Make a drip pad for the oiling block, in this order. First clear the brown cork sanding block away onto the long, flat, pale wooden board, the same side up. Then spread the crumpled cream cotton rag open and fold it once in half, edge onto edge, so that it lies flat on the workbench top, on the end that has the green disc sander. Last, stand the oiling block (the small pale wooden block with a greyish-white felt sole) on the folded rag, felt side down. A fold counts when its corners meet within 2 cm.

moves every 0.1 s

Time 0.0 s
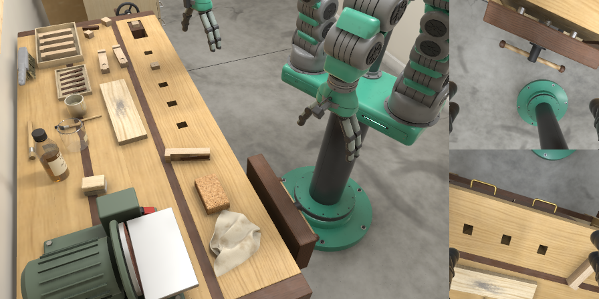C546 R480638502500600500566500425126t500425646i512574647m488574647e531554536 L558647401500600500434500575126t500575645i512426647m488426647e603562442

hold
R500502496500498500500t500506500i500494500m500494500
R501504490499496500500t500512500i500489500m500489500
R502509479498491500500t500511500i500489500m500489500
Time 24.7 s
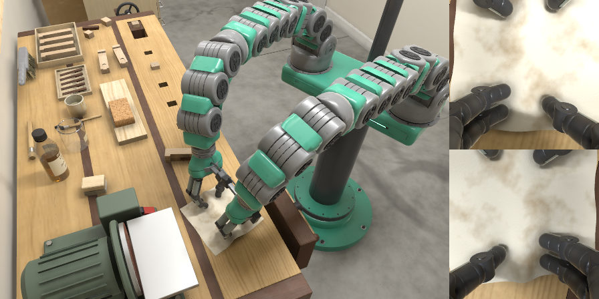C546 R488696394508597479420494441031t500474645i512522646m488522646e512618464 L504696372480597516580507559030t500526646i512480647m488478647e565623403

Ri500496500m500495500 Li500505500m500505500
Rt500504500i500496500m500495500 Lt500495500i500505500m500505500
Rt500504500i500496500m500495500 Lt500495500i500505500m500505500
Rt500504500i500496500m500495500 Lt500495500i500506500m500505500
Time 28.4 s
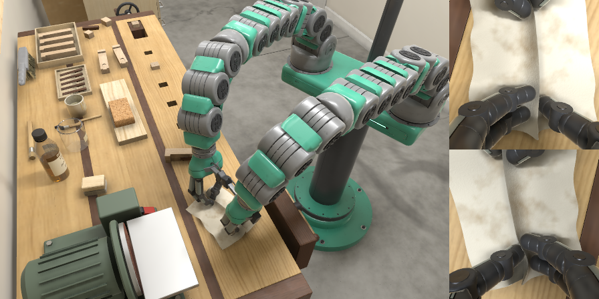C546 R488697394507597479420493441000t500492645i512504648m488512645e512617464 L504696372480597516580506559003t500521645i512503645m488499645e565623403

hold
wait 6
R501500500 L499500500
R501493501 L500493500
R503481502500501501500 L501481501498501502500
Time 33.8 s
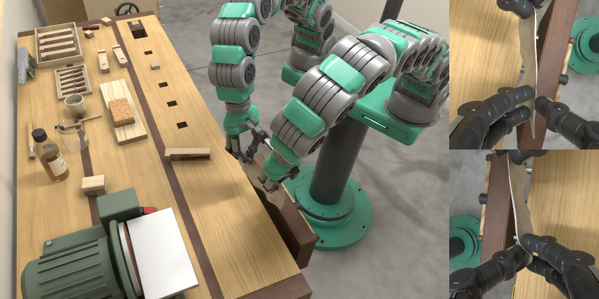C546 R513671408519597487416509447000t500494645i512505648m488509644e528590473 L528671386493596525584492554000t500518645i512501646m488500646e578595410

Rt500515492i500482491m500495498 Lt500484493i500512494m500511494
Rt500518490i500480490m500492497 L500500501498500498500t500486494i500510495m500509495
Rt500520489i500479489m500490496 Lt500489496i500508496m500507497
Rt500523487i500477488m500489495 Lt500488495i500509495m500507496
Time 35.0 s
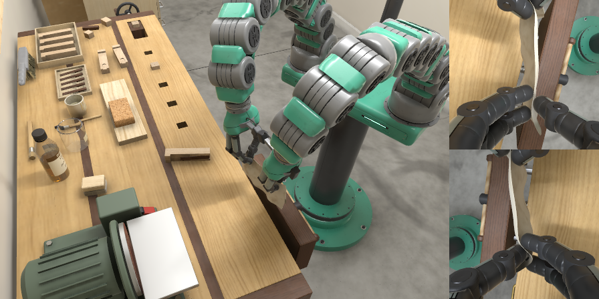C546 R514671408519597487416509446000t500494645i512505648m488508644e528590473 L528671386493597525584492554000t500517645i512501646m488501645e579595410

Lt500488495i500509495m500507496
Lm500507497
Rt500522487i500477488m500489495 Lt500485494i500512494m500509496
Rt500524485i500475486m500487494 Lt500483492i500514492m500511494
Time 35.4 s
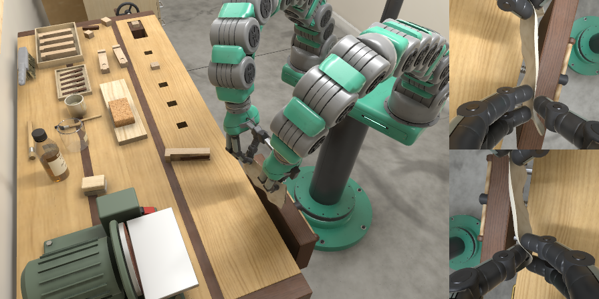C546 R514671408519597487416509446000t500494645i512505648m488508644e528590473 L528671386493597525584492554000t500517645i512501646m488501645e579595410

Lt500487494i500511494m500508496
hold
hold
hold
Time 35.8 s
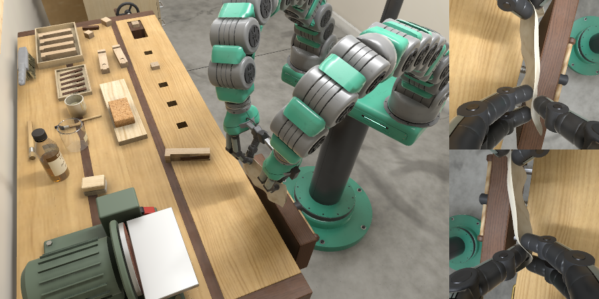C546 R514671408519597487416509446000t500494645i512505648m488508644e528590473 L528671386493597525584492554000t500518645i512501646m488501644e579595410

hold
hold
hold
hold
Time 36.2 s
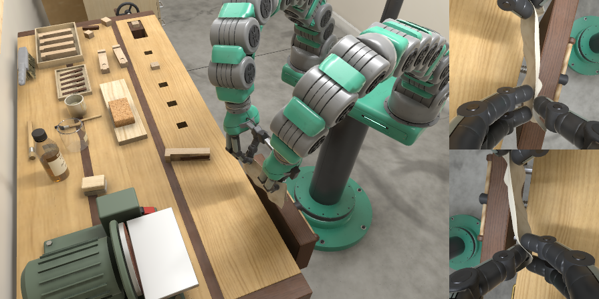C546 R513671408519597487416509446000t500494645i512505648m488508644e528590473 L528671386493597525584492554000t500517645i512501646m488501645e579595410

Li500510495
hold
Lt500487495
hold
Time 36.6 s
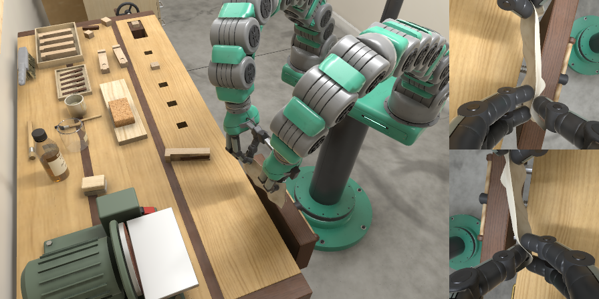C546 R513671408519597487416509446000t500494645i512505648m488508644e528590473 L528671386493597525584492554000t500517645i512502646m488500645e579595410

hold
hold
hold
hold
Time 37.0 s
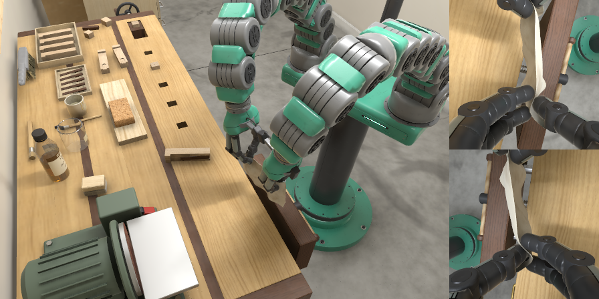C546 R513671408519597487416509446000t500494645i512505648m488508644e528590473 L528671386493597525584492554000t500517645i512502646m488500645e579595410

hold
hold
hold
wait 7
R502503498501501501500 L501504498499501498500
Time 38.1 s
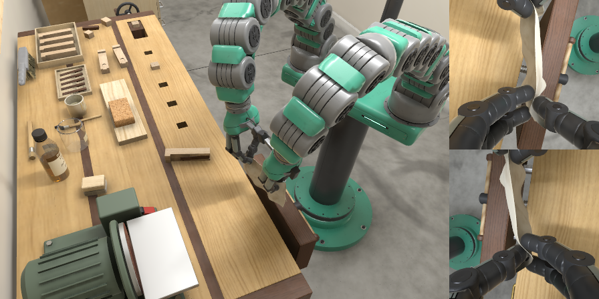C546 R513671408519597487416509446000t500494645i512505648m488508644e528590473 L528671386493597525584492554000t500517645i512502646m488500645e579595410

R504508496502501500500 L502508496499502498500t500485494i500511494m500510495
R507515493502502500500 L504515492500503497500t500482492i500513493m500512494
R509521490502504499500 L505520489500504497500t500480490i500515491m500514492
R508524488503505499500 L503524485499505497500t500477489i500517490m500516491
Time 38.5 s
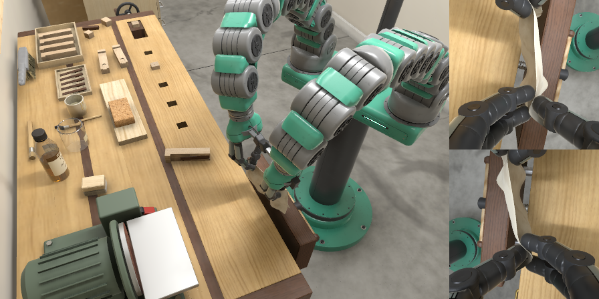C546 R516676406520597487414511450000t500494645i512505648m488508644e529594470 L530676383497596527586489550000t500517645i512502645m488500645e577601406

R503524487502504500500t500522487i500477488m500489495 L499523484498505499500t500480490i500515491m500514492
R495521486500503503500t500524485i500475486m500487494 L491521484497504501500t500478489i500516490m500516491
R486516485499502505500 L483516485496502503500t500478489i500517490m500516491
R478512485498500507500t500522487i500477488m500489495 L476512485495501505500
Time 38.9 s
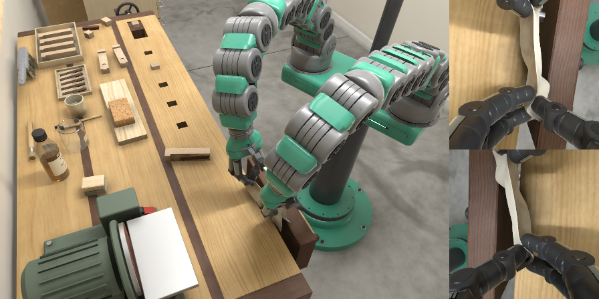C546 R514685400518597486412510454000t500494645i512505648m488508644e527601466 L526685376496597526588491546000t500515644i512503645m488501645e574611401

R474512485498500508500t500524485i500475486m500487494 L473512486495500505500
R473511486498500508500 L473511487495500506500
R474512488498500508500 L473512488495500506500
R476512488497500508500 L474512488494500506500
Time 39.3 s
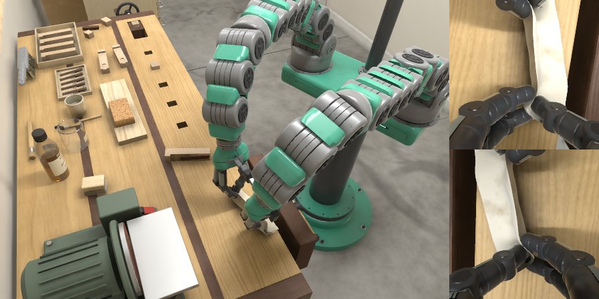C546 R503690394509598482411500454000t500495645i512505648m488508644e523608463 L516690370488597522589501546000t500515644i512503645m488502645e569623398

R478512488497500507500 L476512488494500506500e496518495
R480510489497499507500 L478511489495500506500e498513495
R483510491498499507500 L482511491495500505500e499505499
R488506494499500506500 L486506494496500504500e498495503
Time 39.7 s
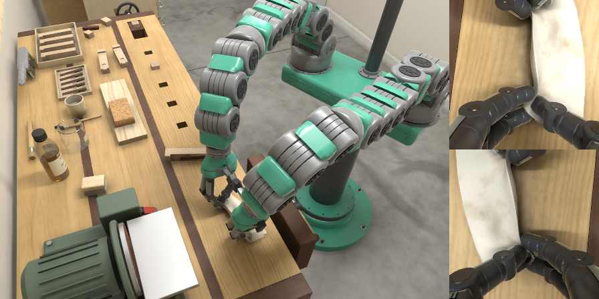C546 R495694390501597477412490453000t500495645i512505648m488508644e520613462 L507694366480596517588510546000t500515644i512503645m488502645e568632395

R492504495500501505500 L491504495497500503500t500478489e500490504
L493502498497500502500e500489505
R499501499501500502500 Le500488505
Lt500480490i500515491m500513492
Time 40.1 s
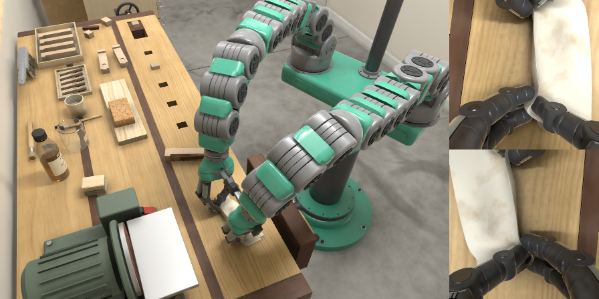C546 R493695388498597475412486454000t500495645i512505648m488508644e520613462 L505696365477596516588514546000t500515644i512503645m488502645e568632395

L499500500t500479490i500516491m500514492
Lt500478489i500517490m500515491
hold
R500500500501501500500 L499500500499500500500
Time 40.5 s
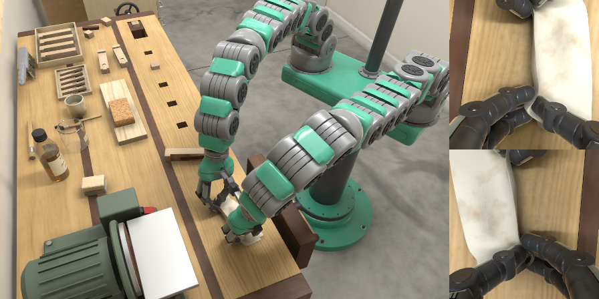C546 R493695388498597475412486454000t500495645i512505648m488508644e521613462 L505696365476596516588514545000t500515644i512503645m488502645e568631395

Rt500517490i500482490m500492496 Lt500483492i500509493m500508494
Rt500499497i500501496m500504500 Lt500497498i500491499m500491500
Rt500483500i500516498m500515502 L499499500t500509501i500476501m500480501
Rt500479501i500519498m500517502 Lt500513502m500478502
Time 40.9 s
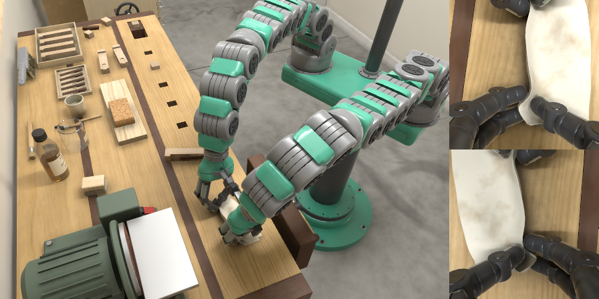C546 R492695388498597475412487455009t500487644i512511646m488515645e520613462 L505696365476596516588514545010t500517644i512490645m488490645e568631395

Rt500480502i500520500m500516502 Lt500513503i500477502m500477502
Rt500491501i500511501m500507501 Lt500506501i500489501m500487501
Rt500496501i500504501 Lm500495500
hold
